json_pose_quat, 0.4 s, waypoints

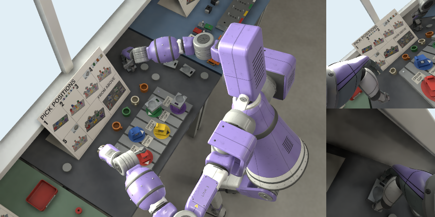R 711 -112 18, 0 0 -100, 90 -43 0, 57, tips 15 9 124, 23 81 125, 6 81 125, -10 40 64. L 439 390 183, 1 0 -100, -98 18 -1, 63, tips 15 -8 125, 23 -86 125, 7 -86 125, -10 -40 66. Base. Camera 32 742 1623, 22 -40 -89, -85 -52 2
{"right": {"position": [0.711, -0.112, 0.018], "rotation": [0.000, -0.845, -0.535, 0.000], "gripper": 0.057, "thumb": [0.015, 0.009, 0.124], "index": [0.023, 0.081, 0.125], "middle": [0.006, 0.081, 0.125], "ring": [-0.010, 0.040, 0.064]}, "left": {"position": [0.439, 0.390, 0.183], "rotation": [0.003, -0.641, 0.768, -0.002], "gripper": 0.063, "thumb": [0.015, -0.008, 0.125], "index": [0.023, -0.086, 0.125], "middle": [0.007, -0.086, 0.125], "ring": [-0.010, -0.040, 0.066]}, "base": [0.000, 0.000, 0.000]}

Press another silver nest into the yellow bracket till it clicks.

{"right": {"position": [0.711, -0.112, 0.037], "rotation": [-0.002, -0.845, -0.535, 0.002], "gripper": 0.037, "thumb": [0.018, 0.047, 0.115], "index": [0.022, 0.060, 0.122], "middle": [0.005, 0.060, 0.120], "ring": [-0.010, 0.040, 0.060]}, "left": {"position": [0.438, 0.390, 0.183], "middle": [0.007, -0.087, 0.125]}, "base": [-0.001, 0.000, 0.000]}
